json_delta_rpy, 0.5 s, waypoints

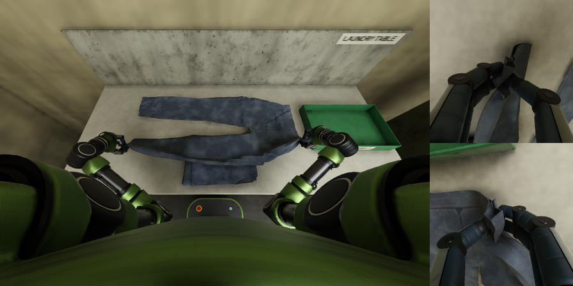R 456 -485 79, 22 0 -98, -98 1 -22, 2, tips 0 -14 145, 12 4 146, -12 5 146. L 415 469 102, 27 1 -96, 96 -4 27, 0, tips 0 9 144, 12 -5 147, -12 -5 147. Base. Head 0 63. Camera 95 0 775, 45 0 -89, 0 -100 0

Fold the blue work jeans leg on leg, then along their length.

{"right": {"position": {"x": 22.7, "y": -0.1, "z": 29.5}, "rotation": {"roll": -0.4, "pitch": -5.2, "yaw": 0.5}, "grip": 0.00, "thumb": {"thumb_x": 0.0, "thumb_y": 25.7, "thumb_z": -13.4}, "index": {"index_x": 0.0, "index_y": -18.3, "index_z": -9.2}, "middle": {"middle_x": 0.0, "middle_y": -19.2, "middle_z": -10.2}}, "left": {"position": {"x": 40.0, "y": 8.2, "z": 46.7}, "rotation": {"roll": -0.9, "pitch": -7.1, "yaw": 1.0}, "thumb": {"thumb_x": 0.0, "thumb_y": -24.1, "thumb_z": -13.9}, "index": {"index_x": 0.0, "index_y": 20.3, "index_z": -10.7}, "middle": {"middle_x": 0.0, "middle_y": 21.2, "middle_z": -11.5}}, "base": {"forward": 0.0, "left": -0.1, "turn_left": 0.0}}
